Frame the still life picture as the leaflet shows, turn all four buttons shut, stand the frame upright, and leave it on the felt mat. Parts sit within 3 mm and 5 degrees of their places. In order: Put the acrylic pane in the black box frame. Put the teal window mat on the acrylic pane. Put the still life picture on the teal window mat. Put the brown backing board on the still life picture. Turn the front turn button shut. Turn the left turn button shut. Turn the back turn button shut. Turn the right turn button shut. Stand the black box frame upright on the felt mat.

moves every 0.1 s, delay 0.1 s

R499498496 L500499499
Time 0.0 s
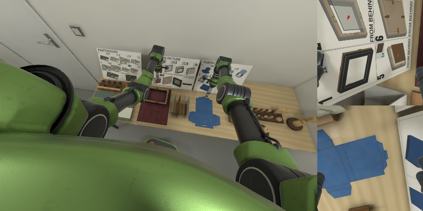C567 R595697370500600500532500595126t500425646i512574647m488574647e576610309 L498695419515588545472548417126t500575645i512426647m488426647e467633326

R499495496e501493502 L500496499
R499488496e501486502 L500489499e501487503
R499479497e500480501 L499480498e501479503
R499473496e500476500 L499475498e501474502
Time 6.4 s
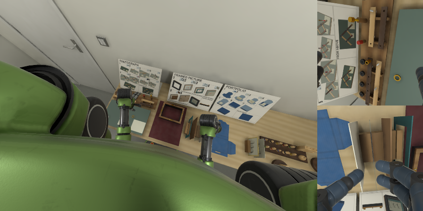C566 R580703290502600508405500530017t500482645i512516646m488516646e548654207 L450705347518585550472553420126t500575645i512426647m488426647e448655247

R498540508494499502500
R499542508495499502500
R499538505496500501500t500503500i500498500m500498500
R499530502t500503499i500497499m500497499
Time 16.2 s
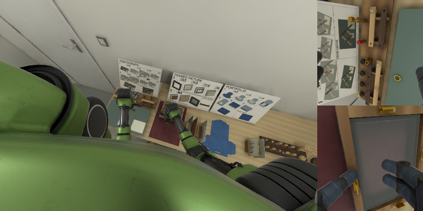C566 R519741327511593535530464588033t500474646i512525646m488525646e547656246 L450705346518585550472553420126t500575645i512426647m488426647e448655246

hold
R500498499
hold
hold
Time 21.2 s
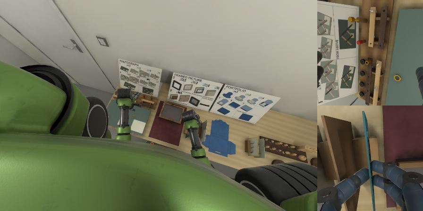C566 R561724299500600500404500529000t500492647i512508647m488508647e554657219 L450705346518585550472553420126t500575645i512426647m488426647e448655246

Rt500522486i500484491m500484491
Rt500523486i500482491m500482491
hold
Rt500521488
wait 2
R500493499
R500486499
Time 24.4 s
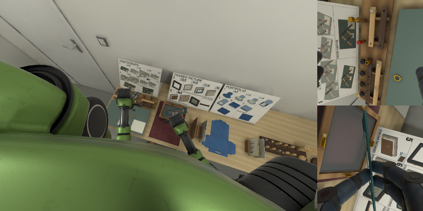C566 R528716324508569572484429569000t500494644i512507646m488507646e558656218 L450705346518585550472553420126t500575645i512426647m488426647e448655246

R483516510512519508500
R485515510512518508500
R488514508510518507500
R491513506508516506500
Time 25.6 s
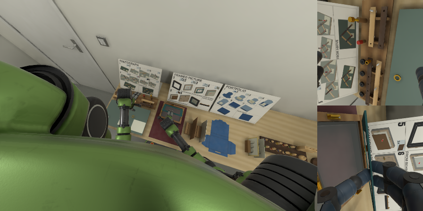C566 R521725330527555579518416552000t500494644i512507646m488507646e556657226 L450705346518585550472553420126t500575645i512426647m488426647e448655246

R501509504
R501508503
R501505502
Rt500519489i500481490m500482490
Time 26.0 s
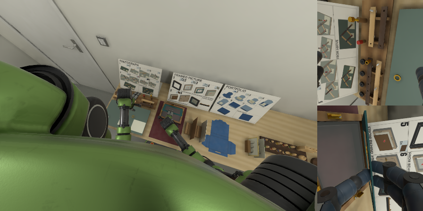C566 R521728331527555579518416552000t500494644i512507646m488507646e555657227 L450705346518585550472553420126t500575645i512426647m488426647e448655246

hold
hold
R500503500
R501506502
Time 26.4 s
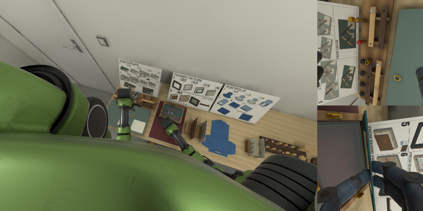C566 R521728332526555579518416552000t500494644i512507646m488507646e555658228 L450705346518585550472553420126t500575645i512426647m488426647e448655246

R501508503
R501507503t500515493i500486493m500486494
Rt500505498i500495498m500495498
R500502500t500499500i500501500m500501500
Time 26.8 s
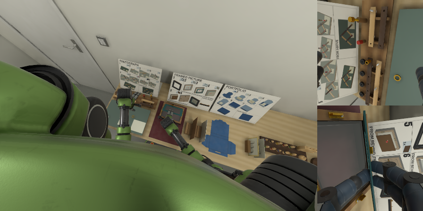C566 R522731333527555579517416552000t500494645i512507646m488507646e554658229 L450705346518585550472553420126t500575645i512426647m488426647e448655246

Rt500498500i500502500m500502500
Rt500498500i500503500m500502500
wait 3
R501500499499500500500t500496500i500502500m500502500
R500502499496500501500t500495500i500503500m500503500
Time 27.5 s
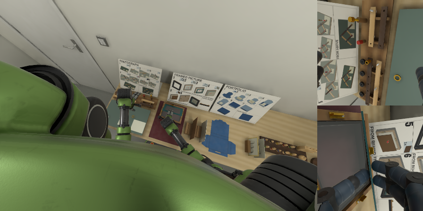C566 R522731333526555579518416552002t500491645i512511646m488510646e554658229 L450705346518585550472553420126t500575645i512426647m488426647e448655246

R500505499492500503500t500495500
R500510498490500504500t500494500i500505500m500505500
R499513497489500504500
R499515496488500504500t500494500i500506500m500506500
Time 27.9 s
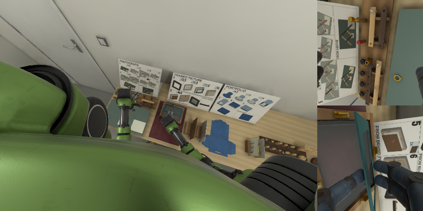C566 R522733333525561575520421558011t500485645i512514646m488513646e553658231 L450705346518585550472553420126t500575645i512426647m488426647e448655246

R499514496488500504500
R499513496488500504500t500495500i500505500m500506500
R499511496488500504500t500496500i500504500
R499508497488500504500t500495500i500505500m500505500
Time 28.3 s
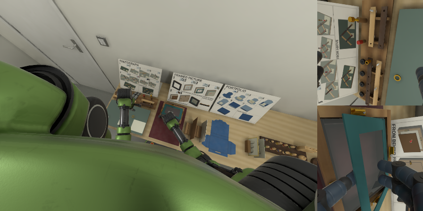C566 R521739331522573565523431569023t500479645i512519646m488519646e551658235 L450705346518585550472553420126t500575645i512426647m488426647e448655246

R500506497488500504500
R499503497486500505500
R499503495484500505500
R498501495484500506500
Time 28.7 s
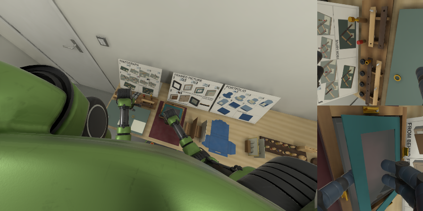C566 R521741330518583554526444578032t500475645i512524646m488524646e549657239 L450705346518585550472553420126t500575645i512426647m488426647e448655246

R499501494485500505500
R498500494488500504500
R498498493492500503500
R498493493
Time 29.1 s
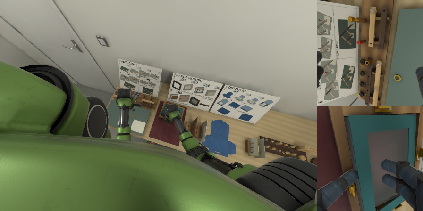C566 R520742328513592538529460587032t500474645i512524646m488524646e547656246 L450705346518585550472553420126t500575645i512426647m488426647e448655246

R498488493498500501500
R499489494
hold
hold
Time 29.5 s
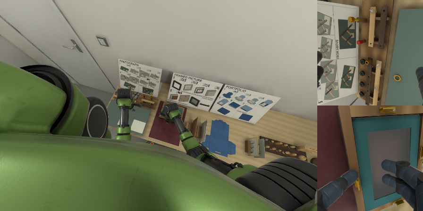C566 R519739326511593534530464588032t500474645i512524646m488524646e547657245 L450705346518585550472553420126t500575645i512426647m488426647e448655246

hold
R506493500
R514488501501500499500t500503500i500497500m500497500
R532490502502500499500t500504499i500497499m500497499
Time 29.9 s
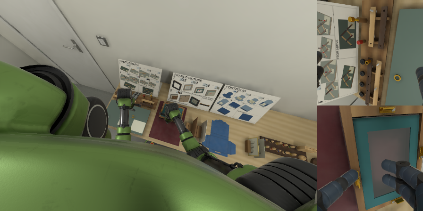C566 R520739326511593534530464589032t500474645i512524646m488524646e548657244 L450705346518585550472553420126t500575645i512426647m488426647e448655246

R549498503503500498500t500502500i500497500m500497500
R561505504504500498500t500503500i500498500m500498500
R562507505504500498500t500509497i500493498m500493498
R553509503504501499500t500501500i500500501m500500501
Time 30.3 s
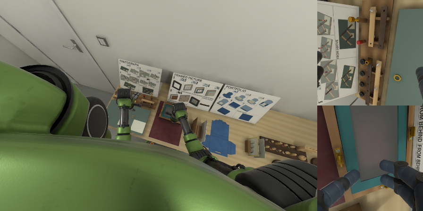C566 R534737327512592537529461588027t500477645i512521646m488521646e550657241 L450705346518585550472553420126t500575645i512426647m488426647e448655246

R541511502t500507498i500494499m500494499
R524513501502500499500t500498502i500500501m500500501
R511513500t500504499i500496499m500496499
R501509500t500497502i500501501m500501501
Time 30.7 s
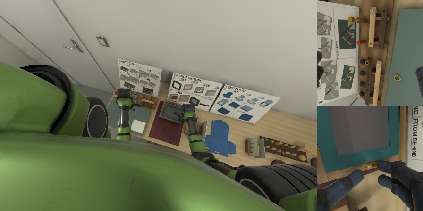C566 R550741329513591540529458586016t500483644i512517646m488517646e552657239 L450705346518585550472553420126t500575645i512426647m488426647e448655246

R497505500t500498501
R496502501
R495500501
hold
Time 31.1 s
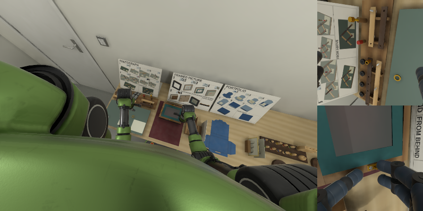C566 R550743329513591540529458586019t500481645i512518647m488518647e552657240 L450705346518585550472553420126t500575645i512426647m488426647e448655246

R497499500
R499497499
R501493498
R503487498
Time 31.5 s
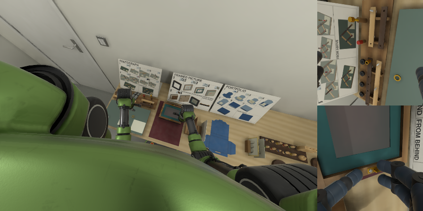C566 R549743330513591540529458586020t500481645i512518647m488518647e551657241 L450705346518585550472553420126t500575645i512426647m488426647e448655246

R505484497
R504487498
hold
hold
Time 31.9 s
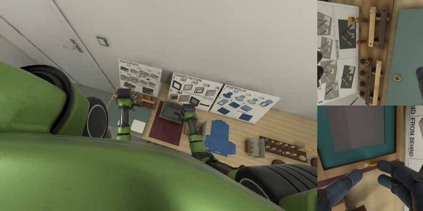C566 R550739329513591540529458586020t500481645i512518647m488518647e552657239 L450705346518585550472553420126t500575645i512426647m488426647e448655246

hold
R501495497499494499500
R502490495498488497500
R504484492497482496500
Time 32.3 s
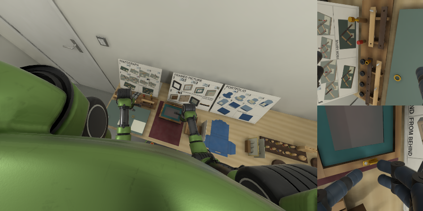C566 R550738329513591540527458587020t500481645i512518647m488518647e552657238 L450705346518585550472553420126t500575645i512426647m488426647e448655246

R506481489497479496500
R508478487496478496500
R509476485496478496500i500499500m500499500
R511474483496478496500t500501500
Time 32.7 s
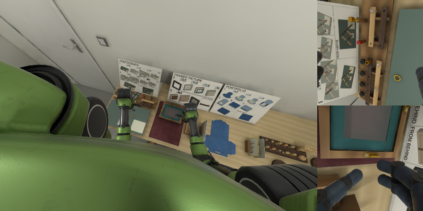C566 R552732326508592539504460592020t500481645i512518647m488518647e552658235 L450705346518585550472553420126t500575645i512426647m488426647e448655246

R513474481496477496500
R515473480496477496500
R516474478496477496500
R518476477495478495500
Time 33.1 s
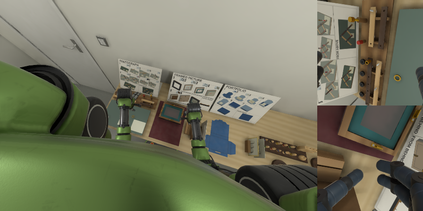C566 R556723320501593536477465591018t500482645i512517647m488517647e552658230 L450705346518585550472553420126t500575645i512426647m488426647e448655246

R521478476495478495500
R523482476494478495500
R526486475494478496500
R528490474493478496500
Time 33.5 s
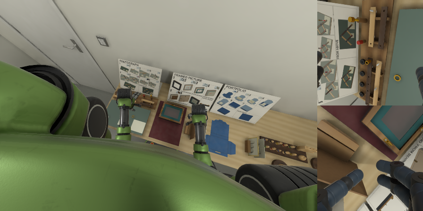C566 R563715312497595530451472583018t500482645i512517647m488517647e552657224 L450705346518585550472553420126t500575645i512426647m488426647e448655246

R530493474493478496500
R530495474492478495500
R530498474492479495500
R529500476492479495500
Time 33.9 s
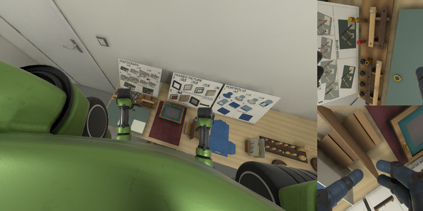C566 R573712303494598521430481569018t500482645i512517647m488517647e550657219 L450705346518585550472553420126t500575645i512426647m488426647e448655246

R528501477492479495500
R526502480492479494500
R523502482492479494500
R519503485492480495500
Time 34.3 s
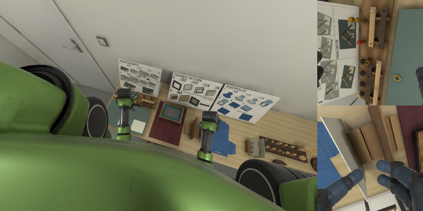C566 R583712295496599510414491550018t500482645i512517647m488517647e548656215 L450705346518585550472553420126t500575645i512426647m488426647e448655247

R515502488493483496500
R509501492495489497500
R504501496498494498500
hold
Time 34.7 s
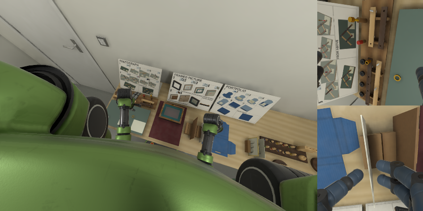C566 R589713291499600500405499531018t500482645i512517647m488517647e546656214 L450705346518585550472553420126t500575645i512426647m488426647e448655247

hold
hold
R500505499
R500512499
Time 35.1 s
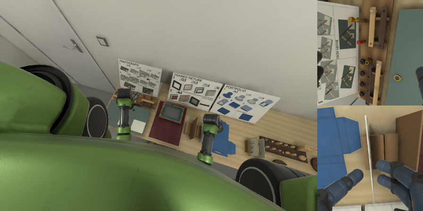C566 R589714290500600500404500529018t500482645i512517647m488517647e546656213 L450705346518585550472553420126t500575645i512426647m488426647e448655247

R500518499
R500521499t500503500i500497500m500497500
R500520499t500504499i500496499m500497499
R500517499t500502500i500497500m500498500
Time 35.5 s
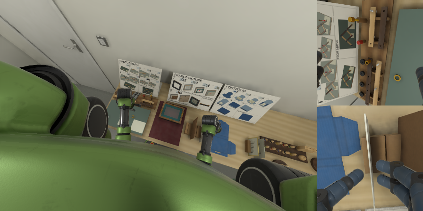C566 R589720290500600500404500529016t500483645i512516647m488516647e546656214 L450705346518585550472553420126t500575645i512426647m488426647e448655247

Rt500505499i500496499m500496499
R499504500t500499500i500501500m500501500
Rt500504499i500497499m500497499
Rt500502501i500497501m500497501
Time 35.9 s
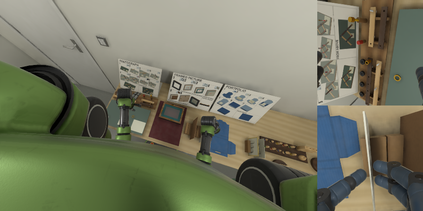C566 R589723290500600500404500529010t500486645i512513646m488514646e546656214 L450705346518585550472553420126t500575645i512426647m488426647e448655246

R500500499
Rt500503501i500496501m500497501
Rt500504500i500495500m500495500
Rt500505500i500494500m500494500
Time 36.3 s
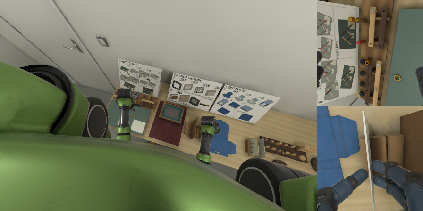C566 R589724290500600500404500529004t500489646i512510647m488510647e546656214 L450705346518585550472553420126t500575645i512426647m488426647e448655246

Rt500505500m500494500
Rt500508496i500493497m500494497
Rt500516491i500487493m500488493
Rt500523485i500481489m500483489
Rt500521487i500482490m500483491
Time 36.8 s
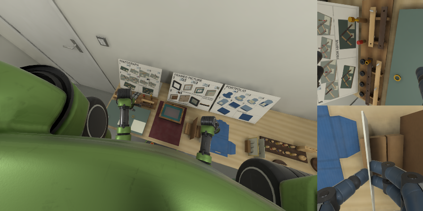C566 R589724290500600500404500529000t500493645i512506647m488506646e546656214 L450705346518585550472553420126t500575645i512426647m488426647e448655246

Rt500521487i500481490m500482491
Rt500521488
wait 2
R500493499
R500486499
R500473499
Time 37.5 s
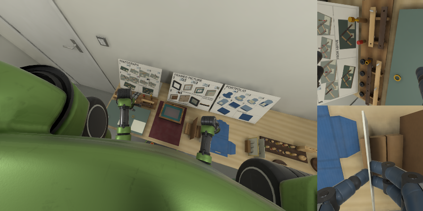C566 R589722290500600500404500529000t500493644i512506646m488506646e546656214 L450705346518585550472553420126t500575645i512426647m488426647e448655246

R499461500501501500500
R497451501505506501500
R493445502509511503500
R488443503513515505500
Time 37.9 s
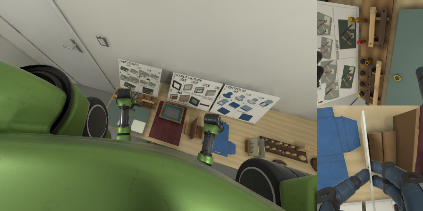C566 R589709291500600504405498532000t500493644i512506646m488506646e546656213 L450705346518585550472553420126t500575645i512426647m488426647e448655246

R484444505515516505500
R480448508515516505500
R476454510515516506500
R472465513515516506500
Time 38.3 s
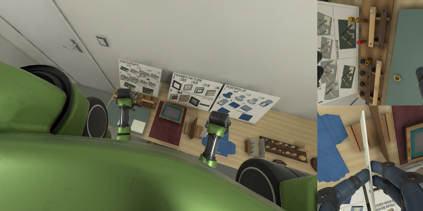C566 R583690294496598522414486549000t500493644i512506646m488506646e545655210 L450705346518585550472553420126t500575645i512426647m488426647e448655247

R469476515516516507500
R466489517515516507500
R465499519515517508500
R464509521514517509500
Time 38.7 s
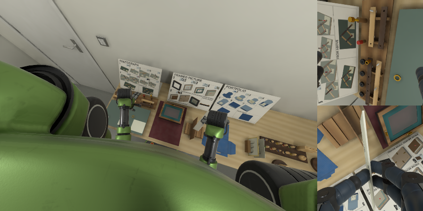C566 R572682300495591540426470560000t500493644i512506646m488506646e548654208 L450705346518585550472553420126t500575645i512426647m488426647e448655246

R464516523513517510500
R464523524513517511500
R464527524512517511500
R463532524512517511500
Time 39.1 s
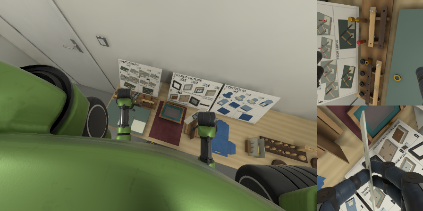C566 R559687308496583555444452568000t500493644i512506646m488506646e552654206 L450705346518585550472553420126t500575645i512426647m488426647e448655247

R462534525512517511500
R462537524512518511500
R462539524512518510500
R462540522512518510500
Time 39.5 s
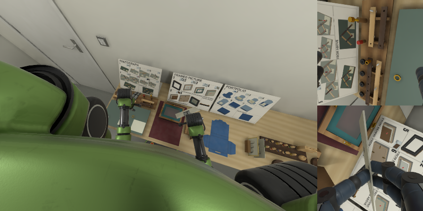C566 R546699317500574567466437570000t500493644i512506646m488506646e556654207 L450705346518585550472553420126t500575645i512426647m488426647e448655247

R462540521511518509500
R463538519511519509500
R464537518511519508500
R466534515511519508500
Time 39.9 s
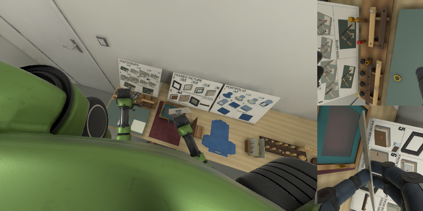C566 R534713325509565576489425566000t500493644i512506646m488506646e559656214 L450705346518585550472553420126t500575645i512426647m488426647e448655246

R468531513511519508500
R473526510511519507500
R479521507510517506500
R487512503507512505500t500520489i500480489
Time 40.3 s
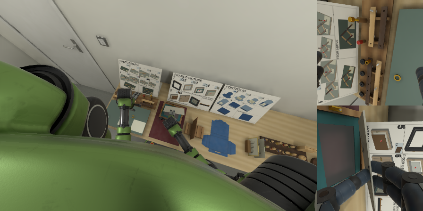C566 R524723330523556580510417555000t500493644i512506646m488507646e558657223 L450705346518585550472553420126t500575645i512426647m488426647e448655246

R494505501503506503500
hold
hold
hold
R501502501
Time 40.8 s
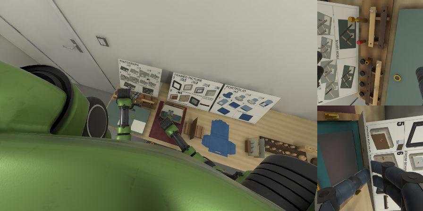C566 R521725330527553580517415551000t500493644i512506646m488506646e556657226 L450705346518585550472553420126t500575645i512426647m488426647e448655246

R501505503501500501500
R501507505
R501506504
R501504502500500501500
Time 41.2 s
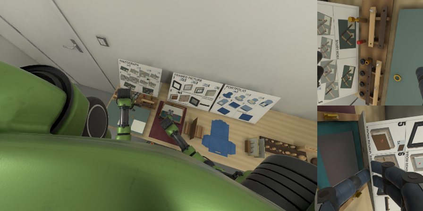C566 R522727332527553580518415550000t500493644i512506646m488506646e555657227 L450705346518585550472553420126t500575645i512426647m488426647e448655246

hold
hold
hold
R501502500
R501504502
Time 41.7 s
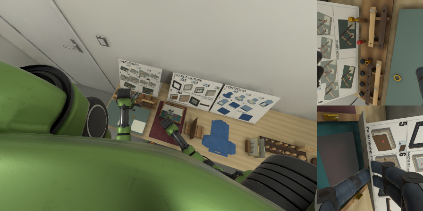C566 R522728332527553580519415550000t500493644i512506646m488506646e555657227 L450705346518585550472553420126t500575645i512426647m488426647e448655246

R501505503
R501504502t500515492i500485492m500486493
R501502501t500505498i500495498m500495498
Rt500499500i500501500m500501500
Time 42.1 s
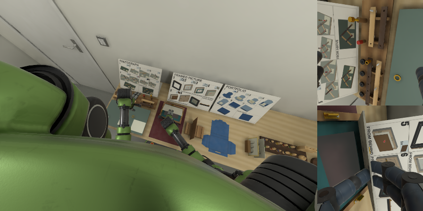C566 R522729333527553580518415550000t500493644i512506646m488507646e554658228 L450705346518585550472553420126t500575645i512426647m488426647e448655246

Rt500498500i500502500m500502500
R500500499t500498500i500503500m500503500
hold
Rt500499500
hold
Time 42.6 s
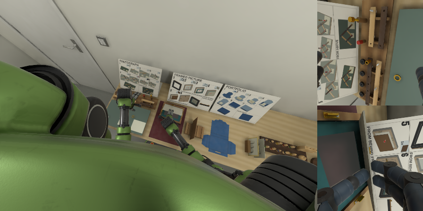C566 R522730334527553580518415550002t500490644i512509647m488510646e554658228 L450705346518585550472553420126t500575645i512426647m488426647e448655246

R500500499t500497500i500503500m500503500
R500502499496500501500t500496500i500504500m500503500
R500506498491499501500t500495501i500505500m500504500
R499510497488499502500t500494501i500505500m500505500
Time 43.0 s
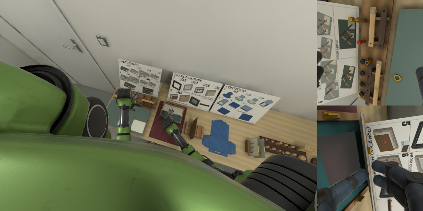C566 R522730333526554580519416551007t500488644i512511647m488512646e554658229 L450705346518585550472553420126t500575645i512426647m488426647e448655246

R499514496487500503500t500494501i500505500m500505500
R499516495488500504500t500494500i500505500m500505500
R498516495488500505500i500504500m500504500
R499516495488500505500t500495500i500505500m500505500
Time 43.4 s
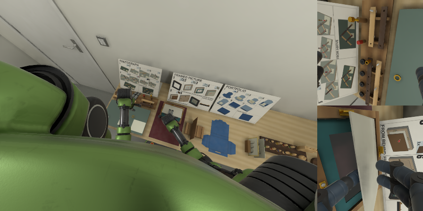C566 R522735332524566571521425563019t500481646i512517647m488517646e552658232 L450705346518585550472553420126t500575645i512426647m488426647e448655246

R499513495487500504500t500496500i500504500m500505500
R499509496487500504500t500495500i500505500m500505500
R499506496487500504500
R498504496485500505500
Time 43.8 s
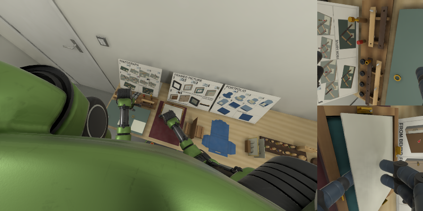C566 R521740331520577560524436573029t500476645i512522647m488522646e550657237 L450705346518585550472553420126t500575645i512426647m488426647e448655246

R499503495484500506500
R498502495484500506500
R499501495485500505500
R498500494488500504500
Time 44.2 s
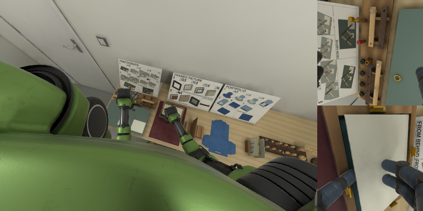C566 R521742329515588545528452583033t500473645i512524647m488524646e548657242 L450705346518585550472553420126t500575645i512426647m488426647e448655246

R498498494492500503500
R498493493t500501500
R498488493498500501500
R499489494
